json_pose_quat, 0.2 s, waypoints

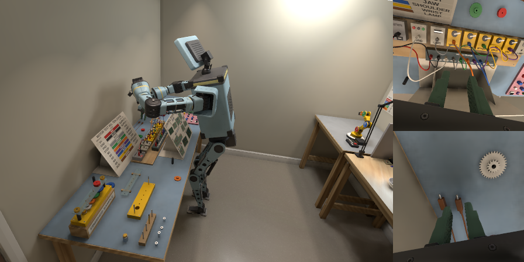R 630 -114 53, 15 4 -99, -99 3 -15, 22. L 458 200 310, -16 -16 -97, 0 -99 16, 30. Base. Camera -166 1584 995, 14 -86 -49, -98 -21 8
{"right": {"position": [0.630, -0.114, 0.053], "rotation": [0.068, -0.697, 0.713, -0.036], "gripper": 0.022}, "left": {"position": [0.458, 0.200, 0.310], "rotation": [0.079, 0.994, -0.005, -0.080], "gripper": 0.030}, "base": [0.000, 0.000, 0.000]}

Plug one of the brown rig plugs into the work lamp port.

{"right": {"position": [0.633, -0.118, 0.030], "rotation": [0.073, -0.693, 0.716, -0.036]}, "left": {"position": [0.457, 0.200, 0.310], "rotation": [0.079, 0.994, -0.006, -0.081]}}
